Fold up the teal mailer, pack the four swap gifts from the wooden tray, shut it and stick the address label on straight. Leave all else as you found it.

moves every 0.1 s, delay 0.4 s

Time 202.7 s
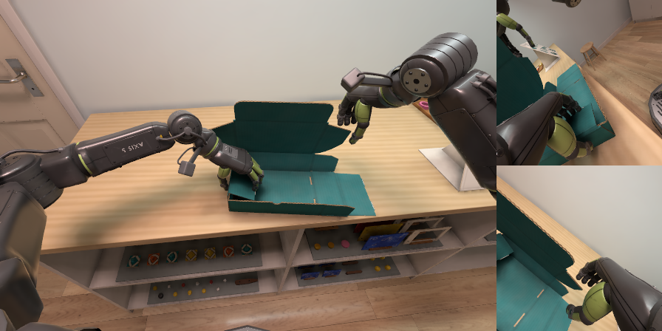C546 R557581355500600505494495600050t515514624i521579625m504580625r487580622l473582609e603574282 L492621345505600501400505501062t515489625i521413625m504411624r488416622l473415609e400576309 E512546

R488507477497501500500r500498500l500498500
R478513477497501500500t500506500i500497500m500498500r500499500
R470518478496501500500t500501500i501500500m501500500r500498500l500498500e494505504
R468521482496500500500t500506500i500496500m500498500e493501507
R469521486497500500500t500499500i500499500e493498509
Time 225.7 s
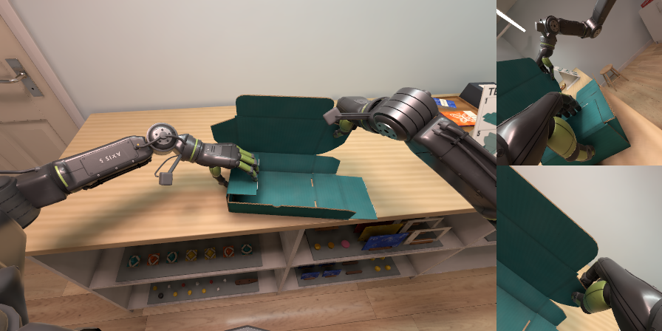C546 R554590364500595533498467595000t515538624i520550626m504550624r487548622l472549610e607579276 L492617347541591506409541503069t515496624i522412625m504413626r488411621l472409609e392581300 E512546

R499503488507500500500 L501500499500500502500
R499504489507500500500 L501500499500500503500
R499503492 L502500499500500504500m500499499
R499500497501500500500 L502501499500500504500t499498500
Rm500495498 Lt499497500
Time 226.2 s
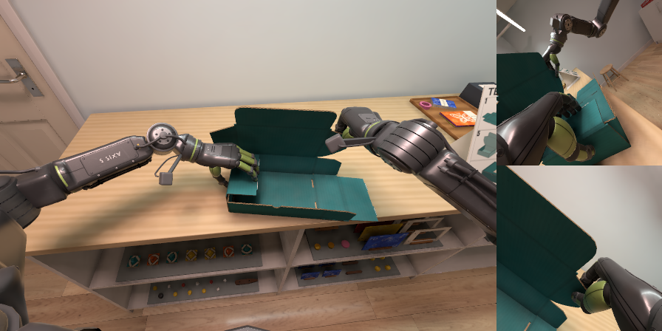C546 R554591358499589546499454589000t515538624i520550626m504550624r487547622l472549610e612585268 L492617347541591506409541503069t515496624i522412625m504412626r488411621l472409609e392581300 E512546

L501500499i499500500
hold
hold
L501501500500501502500
L501502500501501505500
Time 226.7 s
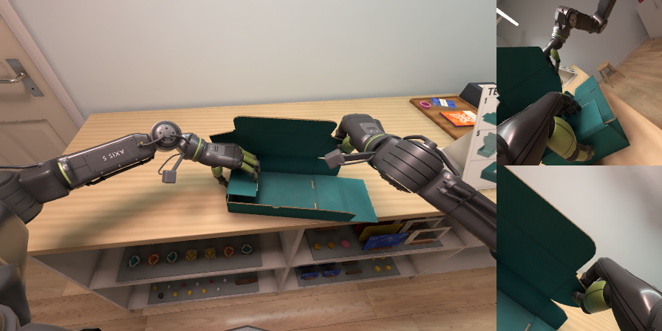C546 R554592356499586551499449586000t515538624i520551626m504550624r487547622l472549610e613587265 L492618347536593505407535503069t515495624i522411625m504411625r488411621l472409609e393579302 E512546

L502502499501501506500
L501502498500500505500m500501501
hold
L500501499
Lt500499500
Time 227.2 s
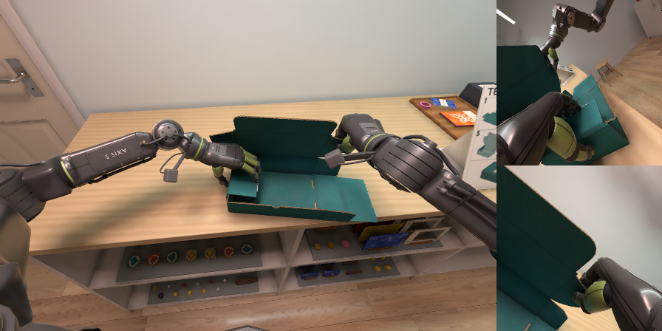C546 R554592356500586551499449586000t515538624i520551626m504549624r487547622l472549610e613587265 L492618347533594505406533503069t515495624i521411625m504411625r488411621l472409609e394579303 E512546

Li501500500
Rt502523490i499485493m501497498r501496498
Rt500508497i500495498m500499499r500499499 Lt501499500m499501500
Rt500499500i499501500m500501500r500501500l500501500
Rt499497500i497503500m499503500r500504500l500504500
Rt500496500i499505500m500505500l499505500
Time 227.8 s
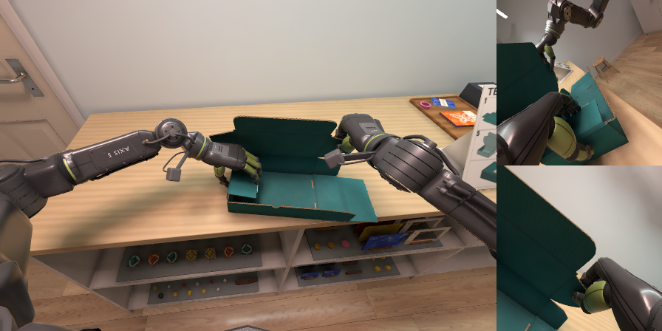C546 R554592356499586551499449586000t515538624i520551626m504549624r487547622l472549610e613587265 L493619347528596506404528504068t515494624i521411625m504411625r488411621l472409609e395578304 E512546

Rt500495500i500508499m500509500r501508500l500509500 Lt501499501
Rt500498500i500509499m500507501r500508500 Lt501500501
R501499499t500501500i500504500m500504501r500508500l500506500
Rt500497500i500505500m501506500r500509500l500509500 Li499501500
Rm501505500r500507500l500507500 Lt500499500
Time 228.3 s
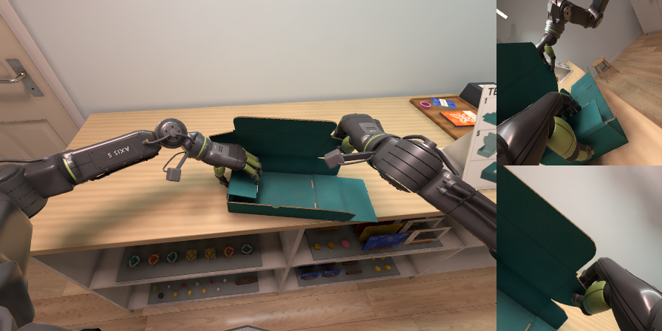C546 R554592356499586551499449586004t515535624i521554626m503553624r487550621l472553610e613587265 L493619347528596506404528504068t515494624i521411625m504411625r488411621l472409609e395578304 E512546

Lm500501501
hold
Rt500494500i500506500m500507500r500507500l500507500
R501499499499501500500r500506500 Lt500499499m501501500
R501498499497501500500t500494500i500505500r500506500l500506500
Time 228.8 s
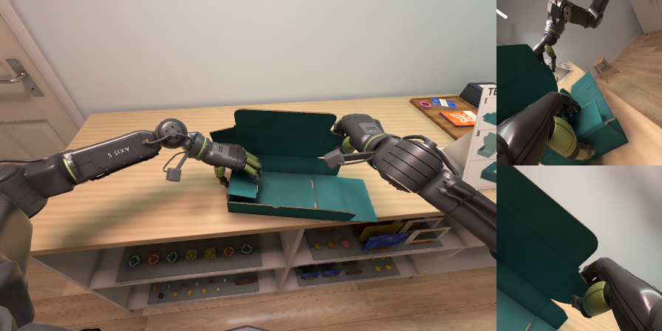C546 R554592356499586551499449586016t515531624i521563625m504562625r488562621l472564610e613587265 L493619347528596506404528504069t515495625i521412625m504411625r488411621l472409609e395578304 E512546

R500497500495501500500t500492500i500508500m500507500r500507500l500507500
R501496500495502500500i500506500r500506500 Li501500500
R502491500497502500500 Lt499499500m500501500
R502486499497500500500e501488506
R503480497497500500500
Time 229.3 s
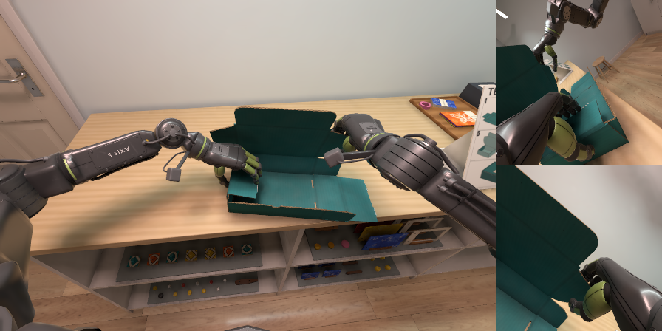C546 R554592355500587549499451587031t515524624i521570625m504570625r488571621l472573610e612587266 L493619347529596506404528504068t515495624i521412625m504412626r488411621l472409609e395578304 E512546

R504477495498500500500
R503479494498500500500 Li499499500
R503484492496500500500 Lt500499501
R500493484492500500500
R497502475489500500500
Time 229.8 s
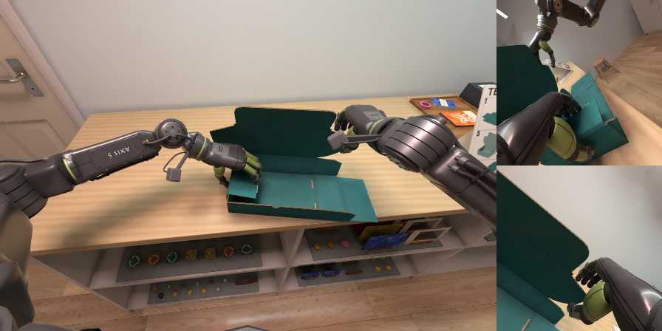C546 R555586355501590543501457590043t515518624i521576625m504576625r488577622l472578610e612581269 L493619347529596506404528504068t515495624i521412625m504412625r488411621l472409609e395578304 E512546

R492510465488500500500
R489515459487500500500
R486517463486500500500e498499503
R483518471486500500500
R477519482488500500500
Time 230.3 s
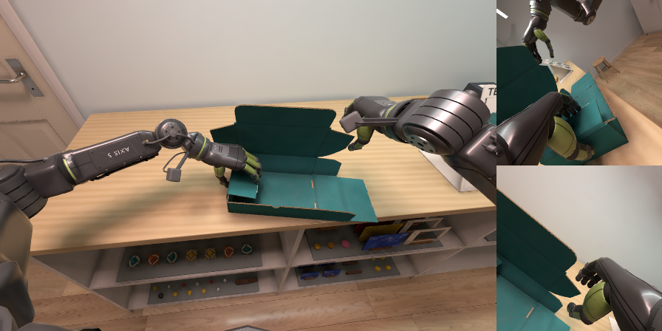C546 R555581349501594534501466594043t515518624i521576625m504576625r488577622l472578610e613576271 L493619347529596506404528504069t515495625i520411625m504412625r488411621l472409609e395578304 E512546

R472521490490499500500 Lt500499499
R466523494492499500500 Lm500501499
R462524494492500500500
R461523494492500500500e471507523 Li501501500
R463523494492499500500e476498520 Lm500501500e501498502
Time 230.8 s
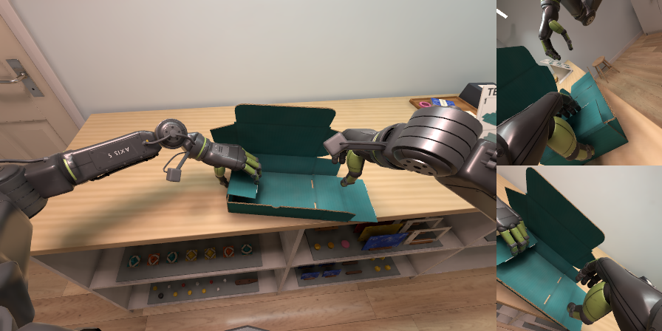C546 R546591330500600509501491600043t515517624i521576625m504576625r488577622l472578610e610577274 L493619347528596506404528504069t515495625i520411625m504412625r488411621l472409609e395578304 E512546

R471522495492499500500
R481521497493500500500 Lm501501501
R490521498496500501500 Lt501499501
R496520499499500501500
R499520500499500500500e501507497 Lm500500501
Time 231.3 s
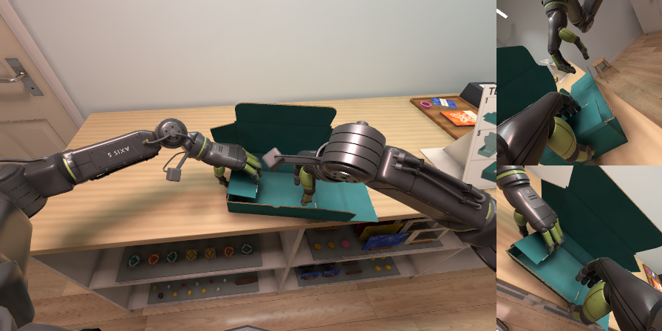C546 R526604327501600493500507600043t515517624i521576625m504576625r488577622l472578610e596580286 L493619347528596505404528504069t515495624i521411625m504412624r488411621l472409609e395577304 E512546

R498520500
R499518501
R499517501
R500511501
hold
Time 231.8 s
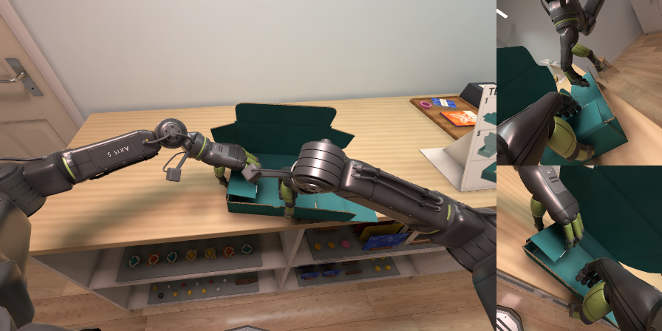C546 R520616326500599485500515599043t515517624i521576625m504576625r488577622l472578610e591585287 L493619347528596506404528504069t515495625i521412625m504412625r488411621l472409609e395577304 E512546

Lm499501500
Li499500500m499501499
hold
hold
Lt500498500
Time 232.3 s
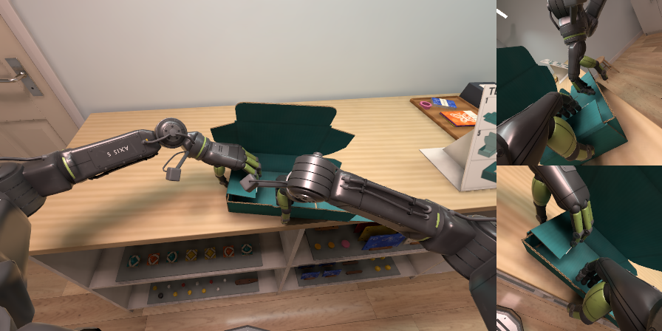C546 R519623327500599485500515599043t515517624i521576625m504576625r488577622l472578610e591588285 L493619347528596506404528504069t515495625i521412625m504411626r488411621l472409609e395577304 E512546

R502499498
Lt500498499
Lm501500500
hold
Li501500500
hold
R501498498 Lt500499501i501500501
Rt500505500i500495500m500496500r500495500l500497500
R501499498
Rm500496500r500495500l500497500 Li500501500
Rt500503500i500496500m500496500r500495500l500497500
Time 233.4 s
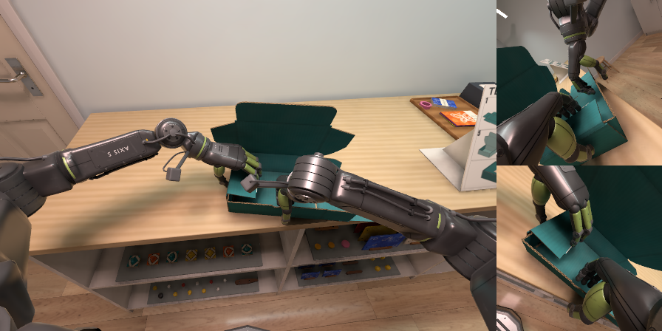C546 R520623327500599485500515599043t515517624i521576625m504576625r488577622l472578610e591588285 L493619347528596506404528504069t515495624i521411625m504411625r488411621l472409609e395577304 E512546

Rt500503500i500496500m500496500r500495500l500497500
Rt500503500i500496500m500496500r500495500l500496500
Rt500503500i500496500m500496500r500495500l500496500 Li499501499
Rt500503500i500496500m500496500r500495500l500495500
Rt500503500i500496500m500496500r500495500l500494500
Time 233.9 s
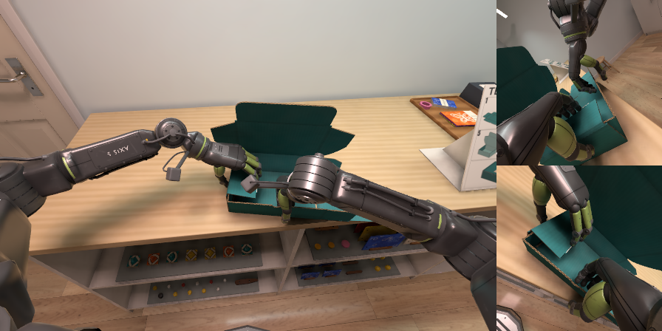C546 R520623326500599485500515599033t515522624i521571625m504571625r488570622l472575610e591588285 L493619347528596506404528504069t515495625i521411626m504411625r488411621l472409609e395577304 E512546

Rt500503500i500496500m500496500r500495500l500494500
Rt500504500i500496500m500496500r500495500l500494500
Rt500504500i500495500m500496500r500495500l500494499 Lm499500501
Rt500498500i500501500m500496500r500495500l500493500
Rm500496500r500495500l500494500 Li500500501
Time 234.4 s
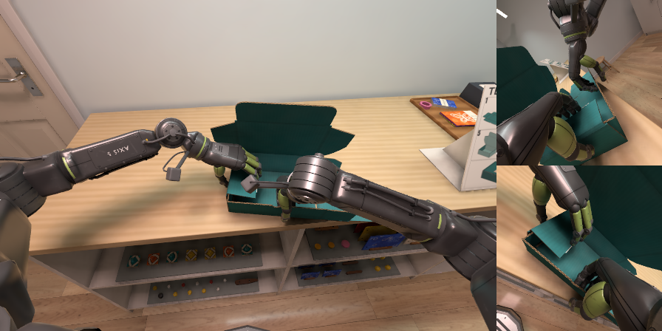C546 R520623326500599485500515599022t515527624i521564625m504565625r488562622l472568610e591588285 L493619347528596506404528504068t515495625i521412625m504411625r488411621l472409609e395577304 E512546

Rm500495500r500495500l500495500 Li501500501m500501500
Rt500504500i500497500m500500499r500499500l501499500
Rt501515497i500491498m500499499r500501500
Rt502526491i499486495m500496497 Lt500500499
Rt503530487i499483493m500492497r500497498l500499500
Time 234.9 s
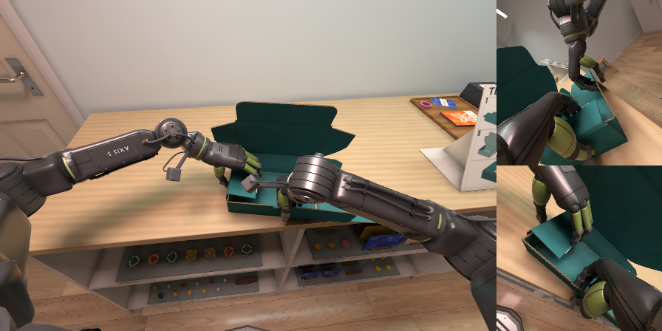C546 R520623326500599485500515599018t515528624i521562625m504559625r487555622l472558610e591588285 L493619347528596506404528504069t515495625i521412625m504411626r488411621l472409609e395577304 E512546

Rt503521490r501496498l500499500
Rr501496498 Lt500501500m500501499
R501501499t503521490i500485494m500493497l500499500 Li499501499
R501501499498500500500t502522490r500499500l500498500
R501500501496500500500i499485494
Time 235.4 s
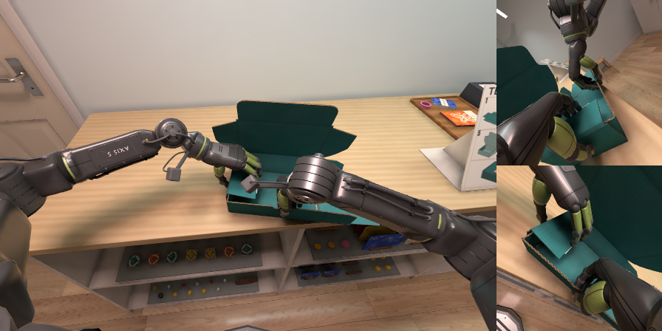C546 R520623326500599485500515599000t516541621i520557624m504556624r487555622l473556610e591588285 L493619347528596506404528504068t515494624i522411626m504411626r488411621l472409609e395577304 E512546

R501500503495500500500
R501500504495500500500t502523489i499484494m501493498r500498499l500499500
R502500504495500500500 Lt500499501i500499501m500500501
R501500503496500500500
R501501503497500500500 Lt500498500
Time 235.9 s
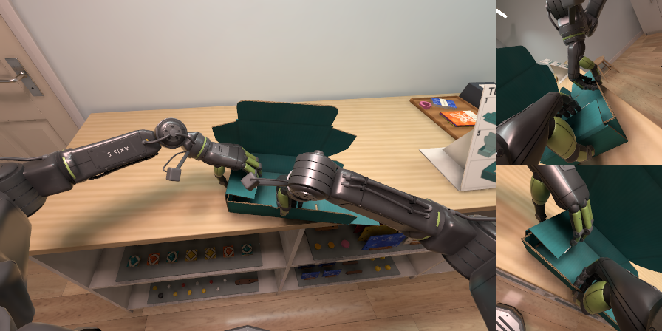C546 R520623327500598482500518598000t516541622i521556624m503554624r488552621l473554610e591588285 L493619347528596506404528504069t515496624i521412625m504412625r488411621l472409609e395577304 E512546

R500501503497500500500t502525488r500500501 Lt500497500
R500501503496500500500
R500501503496500501500
Rr500497499
R500501500499500500500 Lt501496501
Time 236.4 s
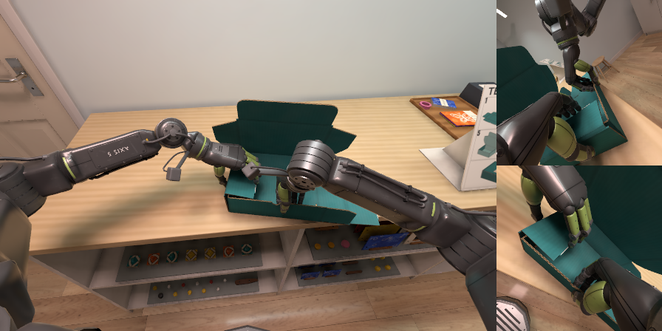C546 R520623329500597475500525597000t517540622i523554625m504553624r488551620l473553610e589587287 L493619347528596506404528504070t515497624i521411626m504412626r488411621l472409609e395577305 E512546

hold
hold
hold
Lt501497500
L501500499500501501500
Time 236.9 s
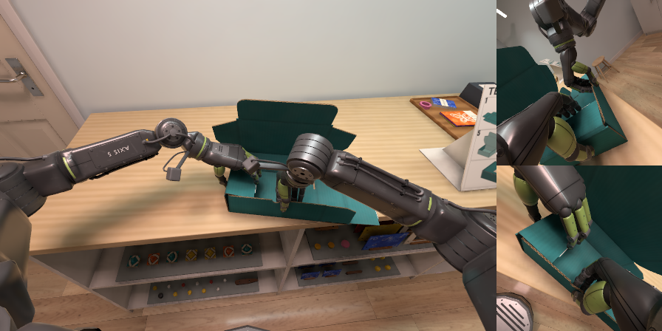C546 R520623330500596471500529596000t517540622i523554625m504553624r488550621l473553610e588587288 L493619347528596506404528504070t514496624i521411626m504412626r488411621l472409609e395577304 E512546

R500502499 L501501498501502502500
L501502497502503503500
L501502497501503503500
L501503499502502505500t501498499
L501503500504500508500
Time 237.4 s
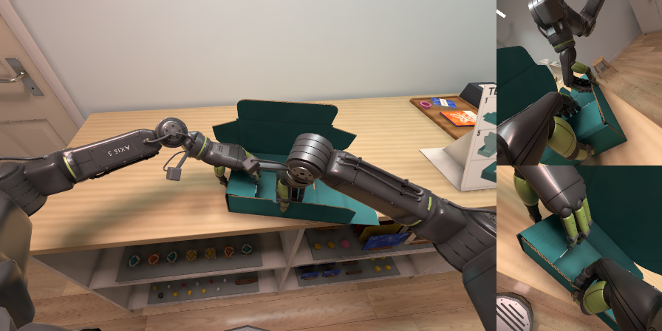C546 R520623330500596471500529596000t517540622i523554625m504553624r487550621l473553610e588587288 L493619347528596505404527504068t515495625i521411626m504412626r488411621l472409609e396577305 E512546

L501503499505499509500t501499499i501501499
L500504499506499510500
L500504500505499508500t500501500
Rt501525488i497485493r501497499 L500501500502500504500t499502501
hold
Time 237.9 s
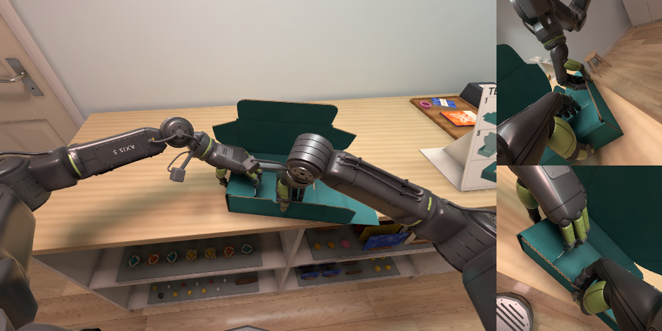C546 R520623330500596471500529596000t517540622i523554625m504553624r487550621l473553610e588587288 L492621347517598510402517509066t516493624i521411626m504412626r488411621l472409609e397575307 E512546

hold
Li499500501
hold
hold
hold
hold
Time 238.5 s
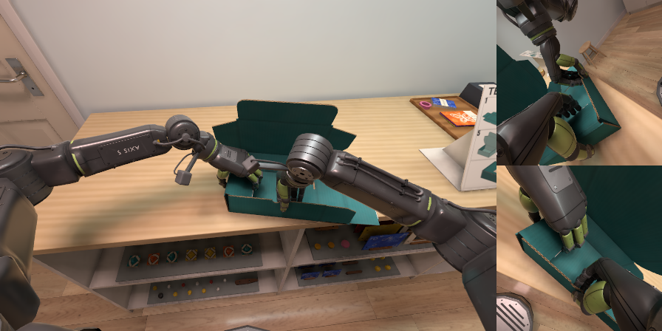C546 R520623330500596471500529596000t516540622i521554624m504553624r488550621l473553610e588587288 L492623347508599515401507509068t515495625i522412625m504412626r488411621l472409609e399573308 E512546

Li500499500m500501500r500502500l500501500
L501501500502500503500t500490500m500505500r500505500l500510501
L500502500504500505500t500489500m500511500r500511500l500511500
L500502499505500505500i500499500m500503500r500505500l500505500
L499502499506499505500t500498500i500503500m500500499r500501500l500497500
L499502500506499505500t500498500i500504500m500500499r500497500
L499502500505500505500t500497499i500507500m500505499r500502500l500501500
L499502500505501504500t500496499m500505500l500504500
L500502500505500504500i500507500m500505500r500504500l500504500
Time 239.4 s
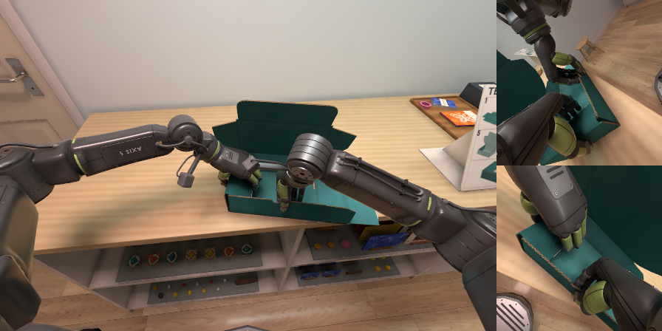C546 R520623330500596471500529596000t516540622i521554624m504553624r488550621l473553610e588587288 L491623347504598518400502509059t515488625i521410626m504416626r488419621l472419609e399572309 E512546

Lt500496500i500506500m500505500r500503500l500503500
Lt500496500i500506500m500504500r500504500l500503500
Lt500496500m500504500l500503500
Lt500495500i500505500m500504500r500504500l500503500
Lt500493499i500506499m500504499r500503500l500503500
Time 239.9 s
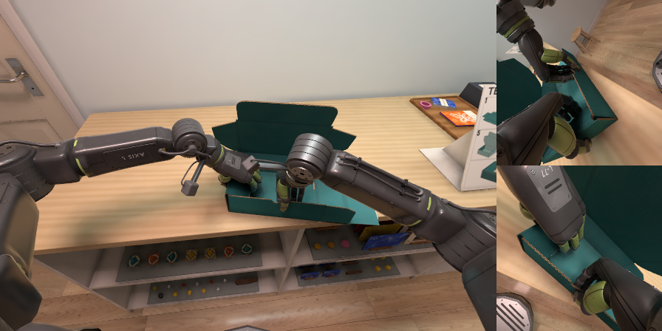C546 R520623330500596471500529596000t516540622i521554624m504553624r488550621l473553610e588587288 L490625348495596529401492508051t515483624i521415626m504419625r488421621l472419609e400571310 E512546

Lt500491498i500506499m500504499r500503500l500503500
Lt501489498i500506499m500505499r500503500l500503500
L501499499t501489498i500505500r500503500l500503500
L501499499t501489498i500505500m500504500
Lt501487498i500505500m500504500r500502500l500502500
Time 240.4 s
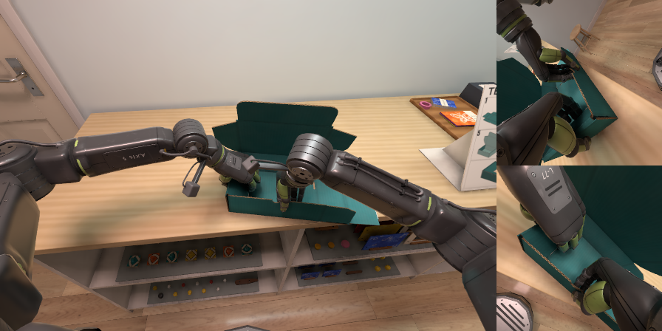C546 R520623330500596471500529596000t516540622i521554624m504553624r488550621l473553610e588587288 L490625348494595530401492508043t515480624i521421625m504424625r488426621l472424609e400571310 E512546

Lt501487497i500506499m500504500r500502500l500503500
Lt501486497i500506499m500504499r500503500l500503500
Lt501491499i500503500m500502500r500503500l500503500
Ri499486494r500497498 Lt501495499i500499500
Lt501497500i500498501m500499501
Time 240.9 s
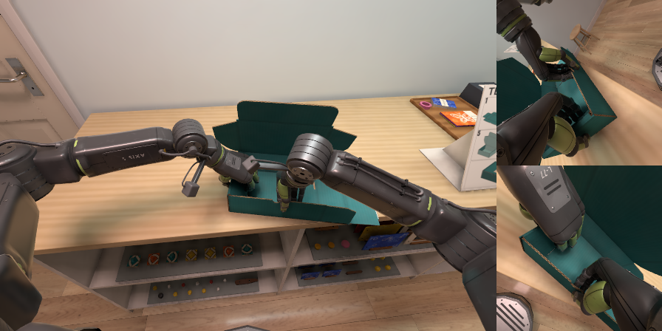C546 R520623330500596471500529596000t516540622i521554624m504553624r488550621l473553610e588587288 L490625348494595530401491508032t515475624i521427625m504430625r488430621l472428609e400571310 E512546

Lt501498499i500498500
Lt501499500
Lt501499500m500499500
Lt500499500
Li500499500
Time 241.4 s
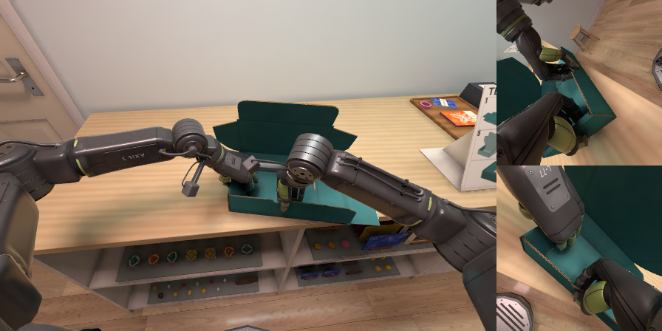C546 R521623330500596471500529596000t516540622i521554624m504553624r488550621l473553610e588587288 L490625348494595530401491508030t515475624i521429625m504432625r488433621l472431609e400571310 E512546

Lt501499500
L501500499501500500500t501499500
L499501500504501497500t500499500
L497502501507501494500t500499500i500503500r500496500l500496500
L496503502508500493500t500494499i500501500r499500500l501500500
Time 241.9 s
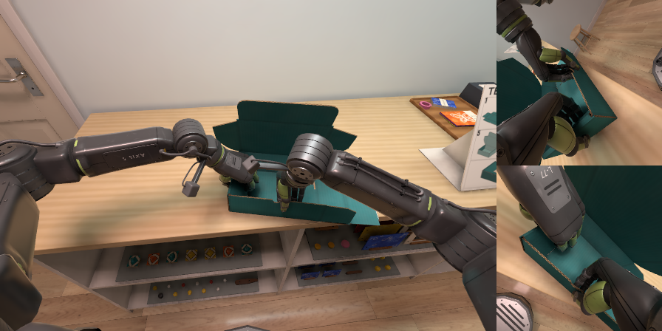C546 R520623330500596471500529596000t516540622i521554625m504553624r487550621l473553610e588587288 L490625348494595530401492508033t515477624i521428625m504430625r488434621l472431609e400571310 E512546

L496503503509500493500t501490498i500503499m500502499
L496502503509500494500t501488497i500504499m501503499r500502500l500502500
L496502502509500495500t500495499
L497502501509500496500
L497502500508500496500m500503500r500501500l500501500e492501492
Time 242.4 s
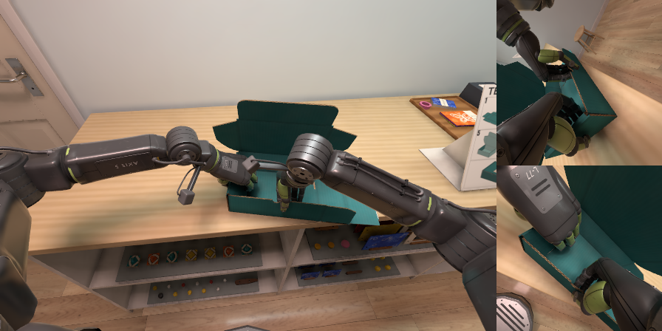C546 R520623330500596471500529596000t516540622i521554625m504553624r487550621l473553610e588587288 L490626349500593536400497509034t515478624i521428625m504430625r488432621l472430609e396573307 E512546

L497501500505500498500t500498500m500502500
L497499500t500497500
Lt500496499i500502500
L500499500t500496499i500503500m500502499
L500499500
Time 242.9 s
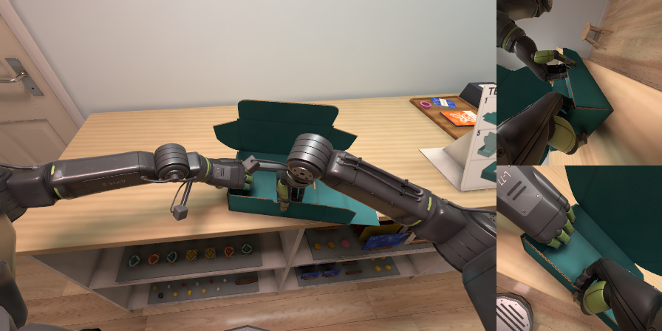C546 R520623330500596472500528596000t516540622i521554625m504553624r487550621l473553610e588587288 L488627351510585552401507509024t515470623i521430624m505432625r488434621l472431609e391575301 E512546

Lt500496500i500504500m500504500r500502500l500502500
Lr500503500
Lt500497499i500504499m500504499l500503500
Lt500495499i499504499m500505499l500503500
hold
